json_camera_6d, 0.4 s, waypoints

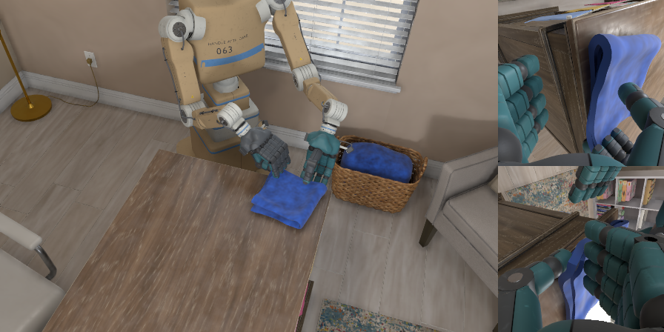R 108 3 1803, 67 72 15, 52 -32 -80, 14, tips 0 -25 180, 43 15 183, 14 15 183, -14 15 183, -43 15 183. L 235 43 1796, -32 94 10, -32 -1 -95, 104, tips 0 66 181, 43 -64 184, 14 -64 184, -14 -64 184, -43 -64 184. Camera 2145, 0 -68 -73
{"right": {"position": [0.108, 0.003, 1.803], "rotation": [0.528, -0.615, 0.586, 0.517, -0.315, -0.796], "gripper": 0.014, "thumb": [0.000, -0.025, 0.180], "index": [0.043, 0.015, 0.183], "middle": [0.014, 0.015, 0.183], "ring": [-0.014, 0.015, 0.183], "little": [-0.043, 0.015, 0.183]}, "left": {"position": [0.235, 0.043, 1.796], "rotation": [0.892, 0.334, -0.305, -0.321, -0.010, -0.947], "gripper": 0.104, "thumb": [0.000, 0.066, 0.181], "index": [0.043, -0.064, 0.184], "middle": [0.014, -0.064, 0.184], "ring": [-0.014, -0.064, 0.184], "little": [-0.043, -0.064, 0.184]}}

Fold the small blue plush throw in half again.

{"right": {"position": [0.107, 0.004, 1.806], "rotation": [0.528, -0.616, 0.585, 0.526, -0.304, -0.794], "gripper": 0.001, "thumb": [0.000, -0.019, 0.180], "index": [0.043, 0.007, 0.183], "middle": [0.014, 0.007, 0.183], "ring": [-0.014, 0.007, 0.183], "little": [-0.043, 0.007, 0.183]}, "left": {"position": [0.235, 0.043, 1.796], "rotation": [0.892, 0.334, -0.305, -0.320, -0.010, -0.947], "gripper": 0.105, "thumb": [0.000, 0.067, 0.181], "index": [0.043, -0.064, 0.184], "middle": [0.014, -0.064, 0.184], "ring": [-0.014, -0.064, 0.184], "little": [-0.043, -0.064, 0.184]}}
